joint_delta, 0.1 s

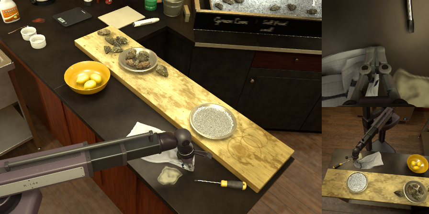R joints 70 104 111 -11 -75 -142, 265 -716 -23, -9 -32 -94, -96 29 -1, 0. Torso joints 661. Camera -454 -525 1093, 69 -3 -72, 2 -100 6

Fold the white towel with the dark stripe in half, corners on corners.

R505504504520478491500 T499
